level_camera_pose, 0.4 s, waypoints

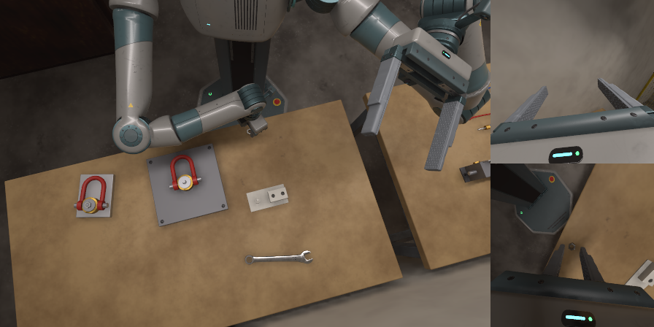R 15 1073 371, 0 100 0, 55 1 -83, 39. L 244 458 130, -36 7 -93, -86 -40 30, 128. Camera 1976, 0 98 22, 100 0 0
R504768343500600500555501417039 L561615282464507407414460530128

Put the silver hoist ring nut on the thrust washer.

R504776343500600500555500417039 L561615283464507407413460530128
